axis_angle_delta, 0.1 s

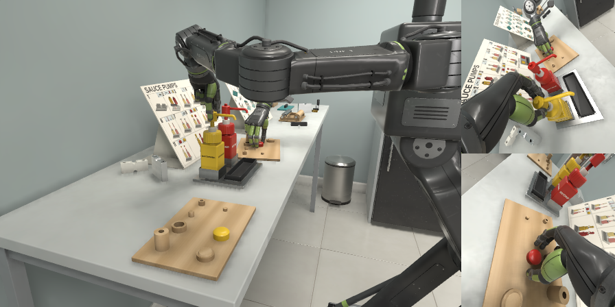R 475 -308 25, 0 0 -100, 27 96 0, 52, tips 15 13 125, 24 80 125, 6 80 125, -10 40 66, -22 39 59. L 544 47 198, -4 2 -100, -11 99 2, 19, tips 15 -29 124, 24 -63 125, 7 -63 125, -10 -43 56, -22 -41 51. Base. Camera 232 896 372, 27 -91 -31, -96 -29 0

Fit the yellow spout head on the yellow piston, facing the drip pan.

right position: 0.0 0.0 0.0; rotation: -0.89 -0.43 -0.17 0.1; gripper: 5.2; thumb: 0.0 0.0 0.0; index: 0.0 0.0 0.0; middle: 0.0 0.0 0.0; ring: 0.0 0.0 0.0; little: 0.0 0.0 -0.1
left position: 0.0 0.0 0.3; rotation: 0.28 0.53 -0.80 0.1; gripper: 0.4; thumb: 0.4 -2.8 -1.0; index: -0.3 1.6 -0.6; middle: 0.0 1.0 -0.4; ring: 0.0 0.0 0.0; little: 0.0 0.0 0.0
base: 0.0 0.0 0.0
